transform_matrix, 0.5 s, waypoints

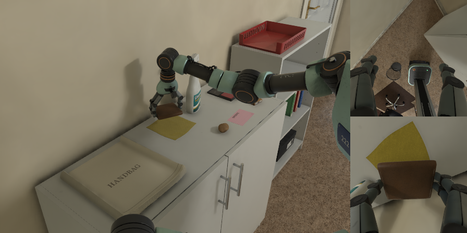R 542 -638 81, 4 -10 -99, 94 34 0, 103, tips 0 -62 146, 12 58 147, -12 58 147. L 656 236 126, 0 0 -100, 0 -100 0, 126, tips 0 75 145, 12 -74 147, -12 -74 147. Camera 624 555 778, -8 -85 -52, -99 10 0
right matrix: -0.334 0.942 0.036 0.542 0.936 0.336 -0.102 -0.638 -0.108 -0.001 -0.994 0.081; gripper: 0.103; thumb: 0.000 -0.062 0.146; index: 0.012 0.058 0.147; middle: -0.012 0.058 0.147
left matrix: 1.000 -0.001 -0.002 0.656 -0.001 -1.000 0.003 0.236 -0.002 -0.003 -1.000 0.126; gripper: 0.126; thumb: 0.000 0.075 0.145; index: 0.012 -0.074 0.147; middle: -0.012 -0.074 0.147

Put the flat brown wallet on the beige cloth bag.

right matrix: -0.334 0.942 0.032 0.590 0.937 0.336 -0.097 -0.516 -0.102 -0.002 -0.995 0.086; gripper: 0.088; thumb: 0.000 -0.050 0.148; index: 0.012 0.051 0.148; middle: -0.012 0.049 0.148
left matrix: 1.000 -0.001 -0.001 0.657 -0.001 -1.000 0.002 0.237 -0.001 -0.002 -1.000 0.125
